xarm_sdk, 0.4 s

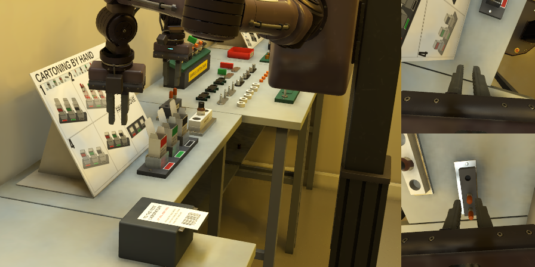R 498 -337 111, 0 0 -100, 100 0 0, 23. L 411 298 185, 4 -17 -98, -97 -23 0, 15. Base. Camera -101 1540 612, 24 -92 -32, -96 -27 6
right.set_servo_cartesian([498.1, -336.6, 110.7, -180.0, 0.0, 90.3])
right.set_gripper_position(181)
left.set_servo_cartesian([411.1, 297.5, 185.3, 179.9, -10.0, -77.0])
left.set_gripper_position(119)
base.move(0.0, 0.0, 0.0)

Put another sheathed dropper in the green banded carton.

right.set_servo_cartesian([500.1, -341.7, 110.5, -179.9, 0.0, 90.3])
left.set_servo_cartesian([411.0, 297.9, 185.2, 179.9, -10.0, -76.9])
base.move(0.0, -0.1, 0.0)
